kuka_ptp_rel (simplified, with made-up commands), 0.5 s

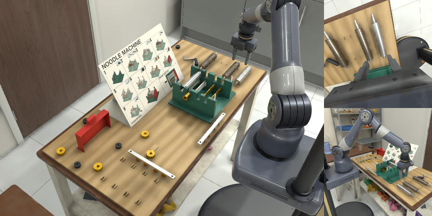R joints 56 49 73 0 57 40, 353 -435 890, 0 0 -100, -100 10 0, 54. Torso joints 505. Base. Camera 46 876 1791, 35 -63 -69, -87 -50 1

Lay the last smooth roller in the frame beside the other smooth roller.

PTP_REL {A1 3.67, A2 6.48, A3 -3.58, A4 0.35, A5 -2.69, A6 -3.41}
